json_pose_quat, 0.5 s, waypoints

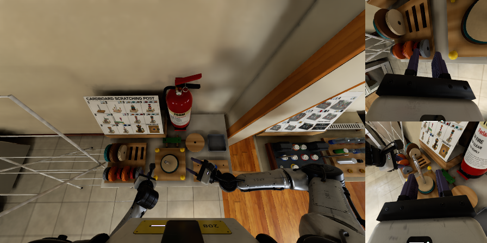R 232 -43 282, 42 86 -28, 90 -44 0, 42. L 181 214 169, 46 36 -81, -30 -80 -52, 30. Base. Head 0 69. Camera 216 0 912, 36 0 -93, 0 -100 0
{"right": {"position": [0.232, -0.043, 0.282], "rotation": [0.318, -0.680, -0.422, -0.509], "gripper": 0.042}, "left": {"position": [0.181, 0.214, 0.169], "rotation": [0.238, -0.928, 0.212, -0.192], "gripper": 0.030}, "base": [0.000, 0.000, 0.000], "head": [0.001, 1.201]}

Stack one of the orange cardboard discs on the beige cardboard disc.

{"right": {"position": [0.233, -0.043, 0.282]}, "left": {"position": [0.191, 0.289, 0.174], "rotation": [0.068, -0.995, 0.058, -0.038]}}
